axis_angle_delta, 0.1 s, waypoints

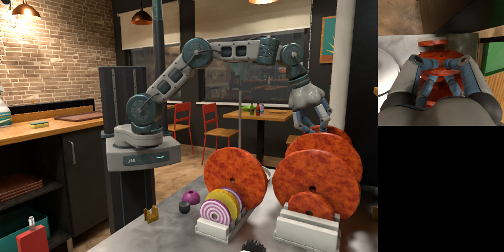R 483 567 204, 14 37 -92, 98 -17 8, 20, tips 0 -18 156, 19 0 156, 0 21 156, -21 0 156. Base. Camera 1122 -96 382, -93 31 -19, 32 95 -3

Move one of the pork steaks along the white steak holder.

position: -0.2 -0.1 -0.1; rotation: 0.30 -0.72 0.63 1.0; gripper: 0.5; thumb: 0.0 2.6 -1.7; index: -4.0 0.0 -3.1; middle: -0.1 -4.1 -3.2; ring: 4.0 0.0 -3.0
base: 0.0 0.0 0.0
